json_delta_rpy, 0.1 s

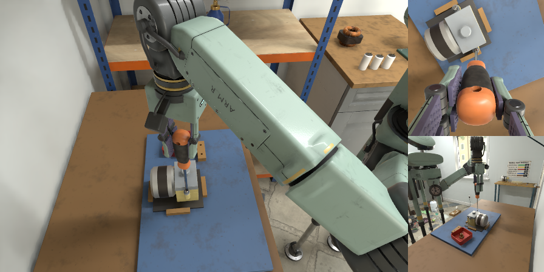R 675 -93 251, 0 1 -100, -83 55 0, 31. Camera 710 239 632, -16 -67 -73, -97 23 0

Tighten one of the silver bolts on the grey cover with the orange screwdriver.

{"arm": {"position": {"x": 0.3, "y": -0.6, "z": 0.0}, "rotation": {"roll": -0.3, "pitch": 0.3, "yaw": -12.7}, "grip": 0.17}}
